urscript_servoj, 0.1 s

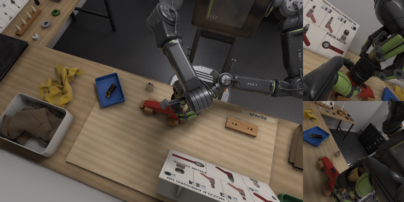R joints 106 -2 -119 50 -50 115 14, 488 -69 204, 0 0 -100, -85 -53 0, 47, tips 15 15 124, 24 78 125, 6 75 125, -10 42 56, -22 42 51. L joints 50 31 -81 113 -13 -47 151, 491 -67 128, 28 -90 -34, -96 -29 0, 53, tips 15 -13 124, 24 -80 126, 6 -82 125, -10 -43 56, -22 -42 51. Torso joints 407. Camera 857 -14 962, -38 -19 -91, -36 93 -4
servoj([1.8555, -0.0286, -2.0776, 0.8794, -0.8757, 2.0138, 0.2405]) # right
rq_move(130) # right
set_thumb([0.015, 0.015, 0.124]) # right
set_index([0.024, 0.078, 0.125]) # right
set_middle([0.006, 0.075, 0.125]) # right
set_ring([-0.010, 0.042, 0.056]) # right
set_little([-0.022, 0.042, 0.051]) # right
servoj([0.8777, 0.5395, -1.4173, 1.9659, -0.2263, -0.8218, 2.6313]) # left
rq_move(115) # left
set_thumb([0.015, -0.013, 0.124]) # left
set_index([0.024, -0.080, 0.126]) # left
set_middle([0.006, -0.082, 0.125]) # left
set_ring([-0.010, -0.043, 0.056]) # left
set_little([-0.022, -0.042, 0.051]) # left
set_torso([0.407])

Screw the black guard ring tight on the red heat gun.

servoj([1.8251, 0.0344, -2.0684, 0.8150, -0.6828, 1.9473, 0.6232]) # right
rq_move(170) # right
set_thumb([0.018, 0.049, 0.115]) # right
set_index([0.022, 0.060, 0.121]) # right
set_middle([0.006, 0.058, 0.120]) # right
set_ring([-0.010, 0.043, 0.056]) # right
servoj([0.8778, 0.5387, -1.4169, 1.9656, -0.2265, -0.8227, 2.6315]) # left
rq_move(154) # left
set_thumb([0.017, -0.034, 0.121]) # left
set_index([0.023, -0.070, 0.125]) # left
set_middle([0.006, -0.071, 0.123]) # left
set_little([-0.021, -0.041, 0.052]) # left
